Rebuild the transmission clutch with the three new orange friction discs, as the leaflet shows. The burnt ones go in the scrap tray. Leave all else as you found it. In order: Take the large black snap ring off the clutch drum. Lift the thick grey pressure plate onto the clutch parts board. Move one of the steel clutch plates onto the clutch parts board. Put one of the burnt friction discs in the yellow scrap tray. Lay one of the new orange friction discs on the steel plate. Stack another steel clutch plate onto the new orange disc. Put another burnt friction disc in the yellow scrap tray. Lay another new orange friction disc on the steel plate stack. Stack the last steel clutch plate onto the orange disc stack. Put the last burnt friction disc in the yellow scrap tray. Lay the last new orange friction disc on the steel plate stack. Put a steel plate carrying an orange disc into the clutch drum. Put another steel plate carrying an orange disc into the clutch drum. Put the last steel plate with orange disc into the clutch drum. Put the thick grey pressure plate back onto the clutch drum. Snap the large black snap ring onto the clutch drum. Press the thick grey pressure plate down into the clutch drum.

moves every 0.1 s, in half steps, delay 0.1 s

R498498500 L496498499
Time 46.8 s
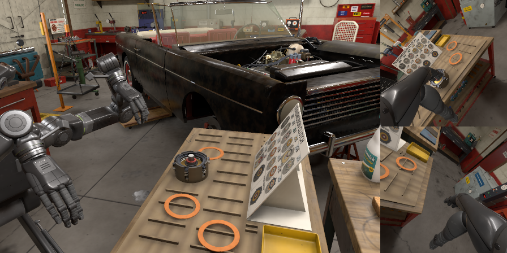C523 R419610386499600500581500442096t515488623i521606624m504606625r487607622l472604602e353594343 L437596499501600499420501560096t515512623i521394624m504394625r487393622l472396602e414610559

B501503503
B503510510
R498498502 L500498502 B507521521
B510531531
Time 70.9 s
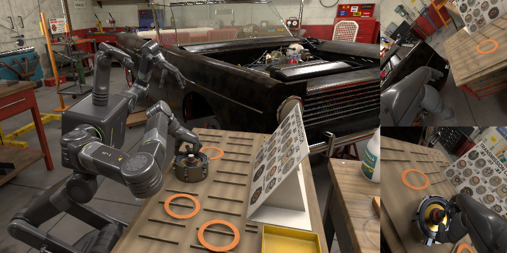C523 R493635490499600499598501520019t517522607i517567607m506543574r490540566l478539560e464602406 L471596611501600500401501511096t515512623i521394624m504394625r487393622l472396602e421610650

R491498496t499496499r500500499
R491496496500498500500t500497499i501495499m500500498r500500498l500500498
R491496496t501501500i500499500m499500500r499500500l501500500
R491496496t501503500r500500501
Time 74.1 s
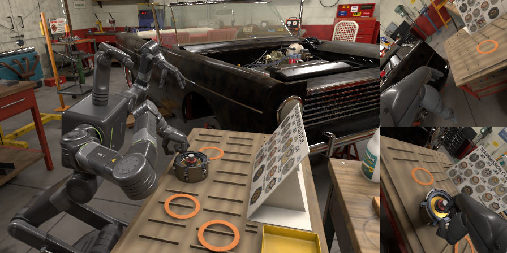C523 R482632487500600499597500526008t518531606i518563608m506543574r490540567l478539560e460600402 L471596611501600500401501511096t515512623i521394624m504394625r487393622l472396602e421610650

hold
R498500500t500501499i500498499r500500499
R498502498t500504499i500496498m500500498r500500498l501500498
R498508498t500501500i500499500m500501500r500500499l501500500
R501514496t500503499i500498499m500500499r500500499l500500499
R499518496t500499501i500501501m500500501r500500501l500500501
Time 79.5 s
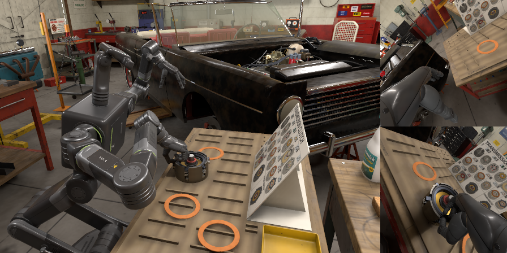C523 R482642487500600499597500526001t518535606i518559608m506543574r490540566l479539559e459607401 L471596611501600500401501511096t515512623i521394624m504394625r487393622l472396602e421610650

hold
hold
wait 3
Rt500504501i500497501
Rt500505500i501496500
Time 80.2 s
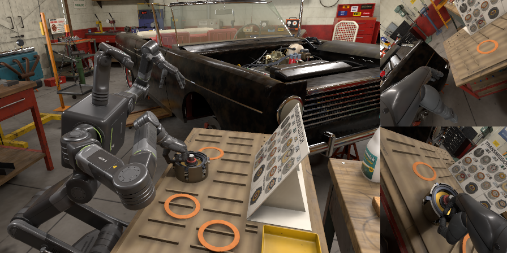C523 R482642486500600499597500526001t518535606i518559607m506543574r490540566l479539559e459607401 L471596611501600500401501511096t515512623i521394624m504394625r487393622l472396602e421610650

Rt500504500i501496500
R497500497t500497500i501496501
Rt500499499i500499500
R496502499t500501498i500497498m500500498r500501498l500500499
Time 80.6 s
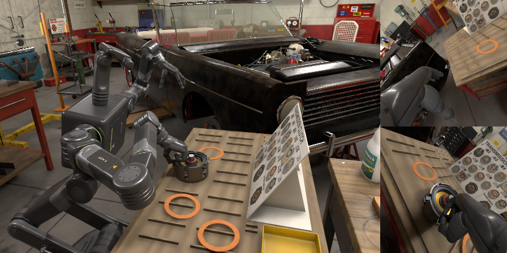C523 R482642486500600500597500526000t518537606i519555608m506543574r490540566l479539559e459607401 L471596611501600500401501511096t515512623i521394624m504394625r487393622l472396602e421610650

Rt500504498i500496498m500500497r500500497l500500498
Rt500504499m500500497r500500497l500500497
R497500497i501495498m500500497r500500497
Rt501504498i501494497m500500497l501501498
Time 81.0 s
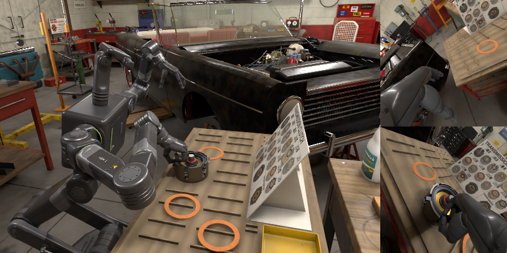C523 R482642487500600499597500526000t517539605i519555608m507543571r490540563l478539557e459607401 L471596611501600500401501511096t515512623i521394624m504394625r487393622l472396602e421610650

Rt501504498m500500497r500501498l501501498
Rt501505497i501493496r500501498
Rt501506497m500501498r500501498l500501498
Ri502492496m500501498r499501498
Rt501507496i502491495m500501498r499501498l500501498
hold
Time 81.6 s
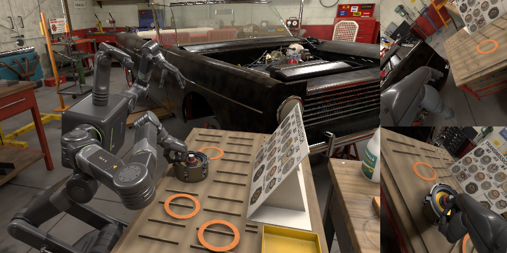C523 R482642486500600499597500526000t518539605i519555608m507544566r490542559l479541554e459607401 L471596611501600500401501511096t515512623i521394624m504394625r487393622l472396602e421610650

R496500499t501509495i501490494m500500498r500501498
hold
R496498499
R496496499m500500499r500501499l500500499
hold
R496494499
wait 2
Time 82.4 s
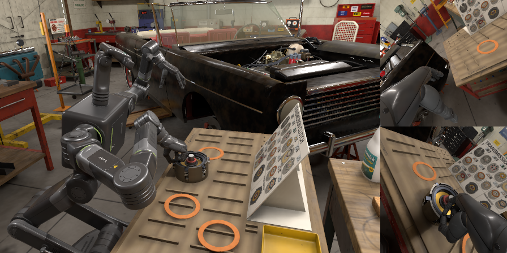C523 R482642486500600499597501526000t518539606i519555608m507545563r490543557l478541552e459607401 L471596610501600500401501511096t515512623i521394624m504394625r487393622l472396602e421610650

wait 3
R497494497
R497492497
R496490499
Ri502488492r500500499
R496490499
R498494498
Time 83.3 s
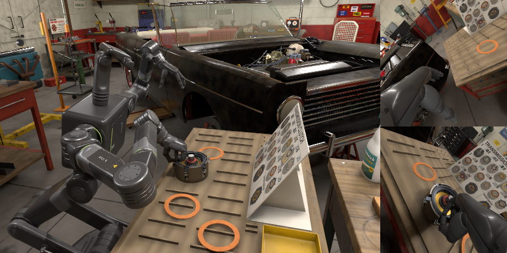C523 R482641486500600499597501526000t518539605i519555609m507545563r490543556l478541551e459606401 L471596611501600500401501511096t515512623i521394624m504394625r487393622l472396602e421610650

hold
hold
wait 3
R498496500
R498494500
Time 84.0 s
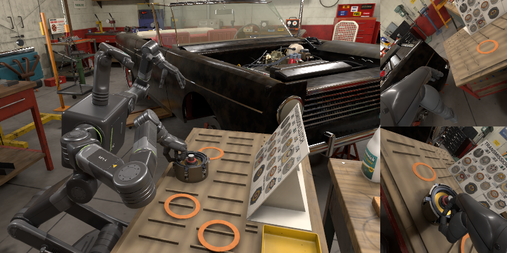C523 R482641486500600499597501526000t518539605i519555609m507545563r490543556l478541551e459606401 L471596611501600500401501511096t515512623i521394624m504394625r487393622l472396602e421610650

R497492497
R497492497
R498490498
R498488498
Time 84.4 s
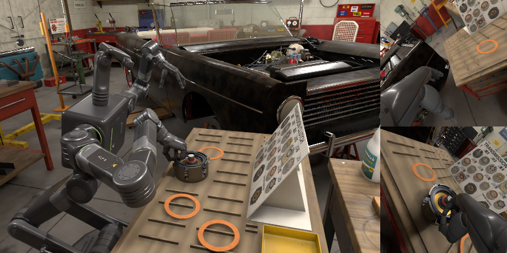C523 R481640486500600499597500526000t517539605i519555609m507545563r490543556l478541551e459605401 L471596610501600500401501511096t515512623i521394624m504394625r487393622l472396602e421610650

R498488498
R498488498
R498490500t501508497
R498490500
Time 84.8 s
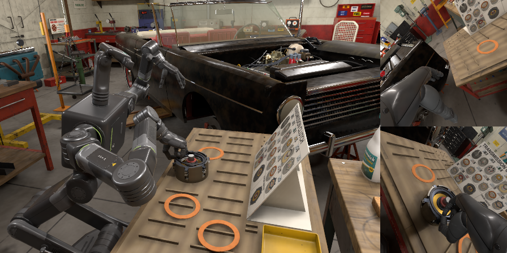C523 R482638486500600499597500526000t517539605i519555609m507545563r490543556l478541551e459604401 L471596611501600500401501511096t515512623i521394624m504394625r487393622l472396602e421610650

hold
R498494500
hold
hold
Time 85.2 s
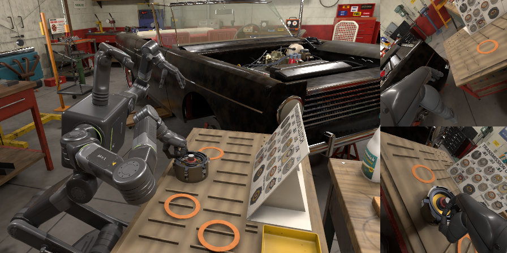C523 R482637486500600499597501526000t517539605i519555609m507545563r490543556l478541551e460603402 L471596610501600500401501511096t515512623i521394624m504394625r487393622l472396602e421610650

hold
hold
R498498498
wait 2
R498496500
hold
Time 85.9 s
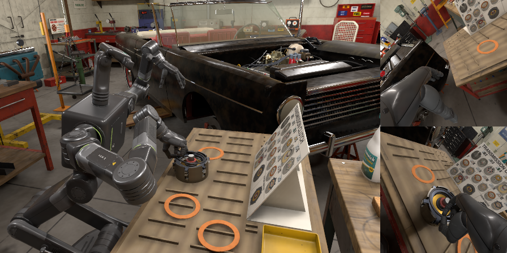C523 R482637486500600499597501526000t517539605i519555609m507545563r490543556l478541551e460603402 L471596611501600500401501511096t515512623i521394624m504394625r487393622l472396602e421610650

R498492498
R498490498i503488490
R498488498
R498488500
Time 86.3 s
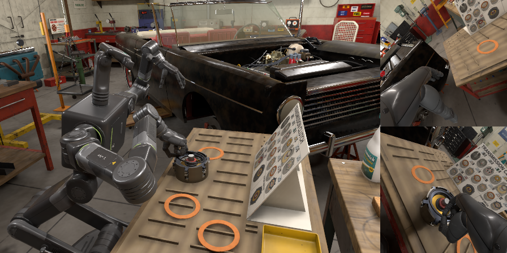C523 R482635486500600499597500526000t517540605i518555609m507545563r490543556l478541551e460603402 L471596611501600500401501511096t515512623i521394624m504394625r487393622l472396602e421610650

R500488498
R500488498
R500488498
R500488498
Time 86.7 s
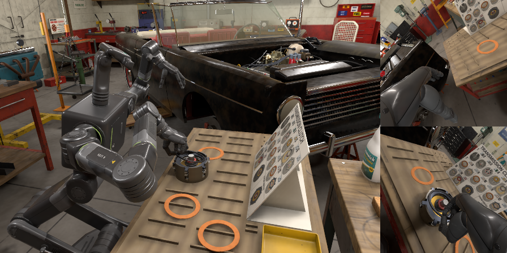C523 R482633486500600499597501526000t517540605i518555609m507545563r490543556l478541551e460602402 L471596611501600500401501511096t515512623i521394624m504394625r487393622l472396602e421610650

Rt502507498
R498494498
hold
hold
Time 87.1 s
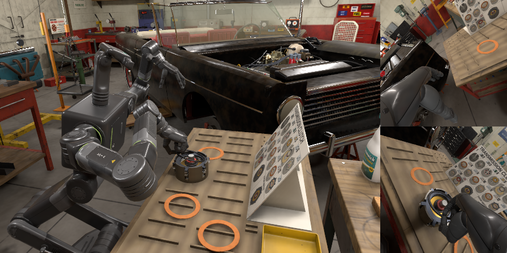C523 R482632486500600499597501526000t517540605i518555609m507545563r490543556l478541551e460601402 L471596611501600500401501511096t515512623i521394624m504394625r487393622l472396602e421610650

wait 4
R498500500
R498504500t501506499i503487489
R498510500
R497512497
R497512497
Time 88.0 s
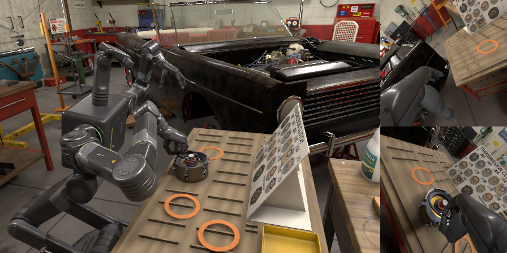C523 R482633487500600499597501526000t517539605i519554608m507545563r490543556l478541551e460602402 L471596611501600500401501511096t515512623i521394624m504394625r487393622l472396602e421610650

R497514497t501503500i502491493
R498516498i501492494m500500501r500499501l501500501
R498516498
R498512500t501507497i498493495m500500502r500499502
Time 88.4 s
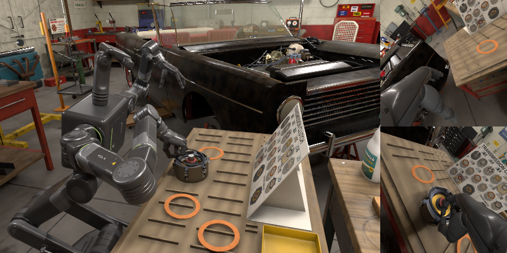C523 R482637486500600499597501526000t517538607i523553607m507545563r490543556l478541552e459604402 L471596610501600500401501511096t515512623i521394624m504394625r487393622l472396602e421610650

R498514500t501508495i500496499
R498498498i501495498
Rt501509495i501494498r500501500
Rt501509495i501493496m500500499r500501499
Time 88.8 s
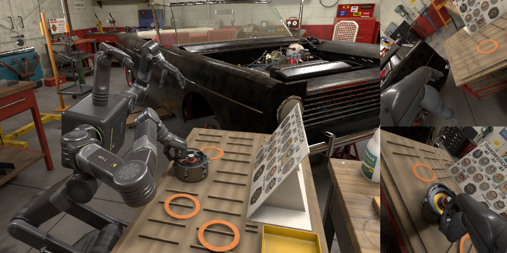C523 R482639486500600499597501526000t517540606i520551606m507545565r490542558l479541552e459605401 L471596611501600500401501511096t515512623i521394624m504394625r487393622l472396602e421610650

Rt501509495i500492496l500500499
Rt502510494i499492495m500500498r499500499
Rr499500499
R498494500t502508496i500493496m500500501r499500500l500500501
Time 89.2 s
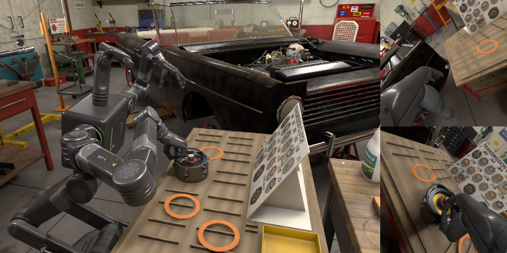C523 R482638486500600499597500526000t516541606i521550607m507545564r490543557l478541552e459605401 L471596611501600500401501511096t515512623i521394624m504394625r487393622l472396602e421610650

R496490499t502502498i500500499m500499505r500500503l500500503
R495484503t501496500i498506500m500500506r501498505l501497505
R496482507500498500500t501495501i498507501m500500506r500499504l501498506
R502484519500496500500m499500506
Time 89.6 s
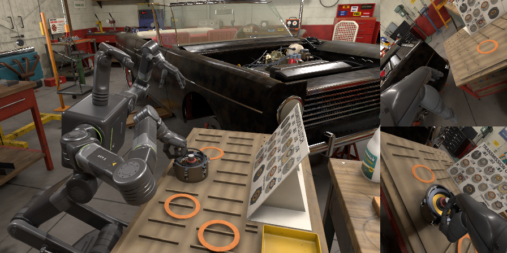C523 R482637487500600499597501526000t517540606i520553607m507544568r490542560l478540555e460604402 L471596610501600500401501511096t515512623i521394624m504394625r487393622l472396602e421610650

R507490532500494500500m500499504r500500502l500500503
R509496541500494500500m500500502r500500502
R509498543500492500500m500500501r500500502
R509498543500492500500r500500502
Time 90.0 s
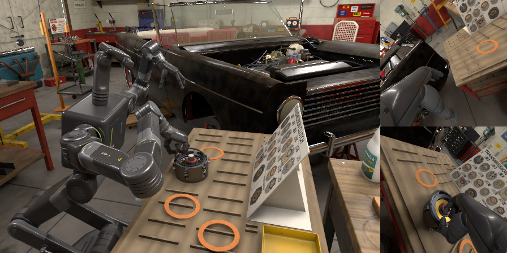C523 R483635493499600499596501529000t518536607i519558608m506543573r490541563l479539559e465602408 L471596611501600500401501511096t515512623i521394624m504394625r487393622l472396602e421610650

R510498545502492498500
R510498545502492498500r500499501
R508498545500492500500r500499501
R509500541500494500500
